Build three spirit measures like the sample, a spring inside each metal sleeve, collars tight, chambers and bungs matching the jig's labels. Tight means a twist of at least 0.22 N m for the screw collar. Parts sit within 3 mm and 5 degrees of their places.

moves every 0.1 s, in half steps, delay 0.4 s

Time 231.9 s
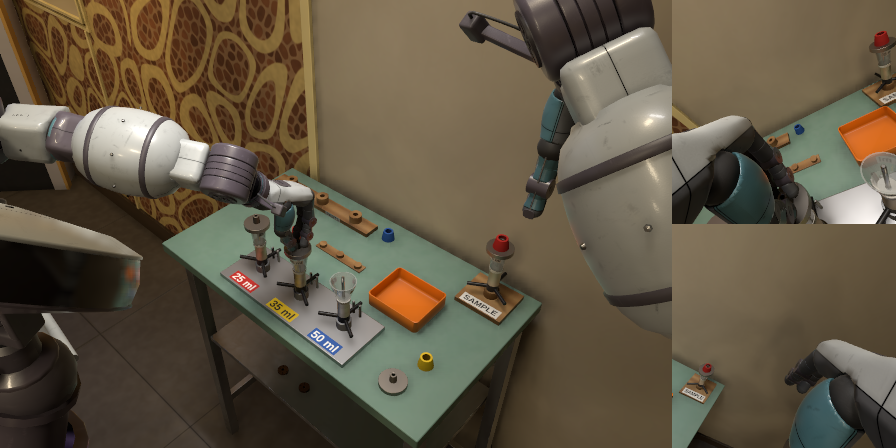C539 R566600391500600501575500566119t521487652i530630654m506630655e580620292 L477695471503600499443501418002t521454653i533433655m509431654e345624466

L498502501499570498500
L500502503499568498500
L500502503499568498500e505496503
L498500504499568498500
L500500503497568500500
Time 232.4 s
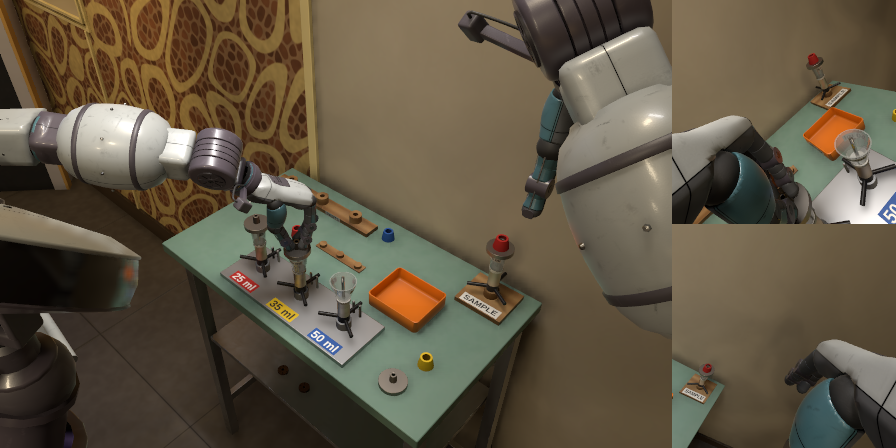C539 R566600391500600501575500566119t521487652i530630654m506630655e580620292 L476695471503600498410502456002t522454653i534432655m509432654e336626462

L500502503497568500500
L503500503497572500500e554494525
L501500504498580501500
L504500505498590501500
L504500505498600501500e599498535
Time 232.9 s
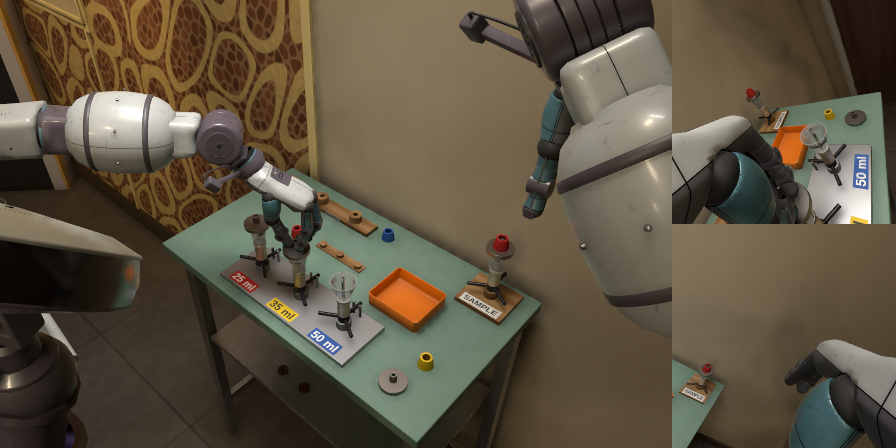C539 R566600391500600501575500566119t521487652i530630654m506630655e580620292 L475695471502600496401502513002t523454653i534432655m509432654e338625463

L505500503498606501500
L504500502498608501500e625496532
L506500501498610501500t498494498i499506498
L506500501500610503500e622492519
L506502498501610504500
